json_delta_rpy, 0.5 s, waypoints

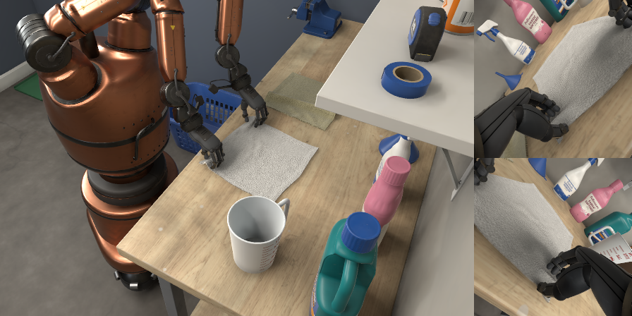R 458 -79 894, 0 0 -100, 99 -13 0, 26, tips 12 19 105, 18 58 106, 3 58 105, -10 57 102. L 483 124 894, 0 0 -100, -99 13 0, 24, tips 13 -21 105, 18 -57 106, 3 -58 105, -10 -57 102. Camera 892 -740 1705, -33 62 -72, 88 48 1

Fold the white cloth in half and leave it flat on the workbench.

{"right": {"position": {"x": -1.2, "y": -0.4, "z": -3.4}, "rotation": {"roll": -0.1, "pitch": 0.5, "yaw": 0.0}, "grip": 0.10, "thumb": {"thumb_x": 0.0, "thumb_y": 10.0, "thumb_z": -1.1}, "index": {"index_x": 0.0, "index_y": -9.4, "index_z": -1.1}, "middle": {"middle_x": 0.0, "middle_y": -7.7, "middle_z": 0.0}, "ring": {"ring_x": 0.0, "ring_y": -11.2, "ring_z": 0.1}}, "left": {"position": {"x": -0.8, "y": 0.5, "z": -4.4}, "rotation": {"roll": 0.1, "pitch": 0.6, "yaw": 0.0}, "grip": 0.07, "thumb": {"thumb_x": 0.1, "thumb_y": -8.0, "thumb_z": -0.1}, "index": {"index_x": 0.0, "index_y": 12.4, "index_z": -0.8}, "middle": {"middle_x": 0.1, "middle_y": 9.5, "middle_z": -0.1}, "ring": {"ring_x": 0.0, "ring_y": 10.5, "ring_z": 0.1}}}
